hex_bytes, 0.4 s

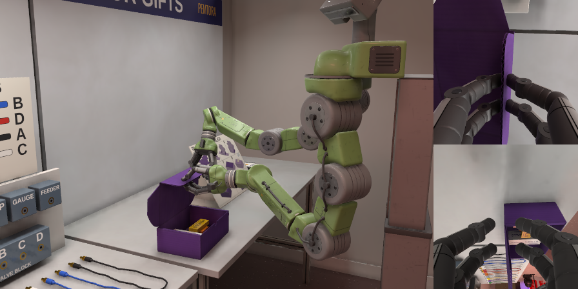R -63 454 1649, -18 87 -45, 92 -2 -39, 24, tips 18 -20 147, 18 20 147, -18 20 146, -18 -20 147. L -100 399 1385, -92 12 38, -11 -99 4, 0, tips 18 6 145, 18 -7 146, -18 -8 145, -18 6 145. Base. Camera 635, 0 20 98, 100 0 0

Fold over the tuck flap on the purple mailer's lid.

7FB800801800800800CF180080080080080080080080080080080080080176A8306E37EF81DFFF8008008008008127F980080F7FA80080D808800800800
